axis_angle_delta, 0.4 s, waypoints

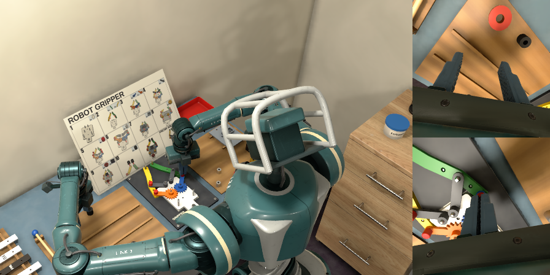R 455 -55 49, 1 0 -100, -38 -93 0, 2. L 479 337 107, -1 0 -100, 51 -86 0, 52. Base. Camera -429 694 1386, 51 -49 -71, -67 -74 3

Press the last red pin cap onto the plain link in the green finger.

right position: -2.3 -3.1 3.2; rotation: -0.01 1.00 0.01 0.3; gripper: 1.2
left position: 0.0 0.0 0.1
base: 0.0 0.0 0.0
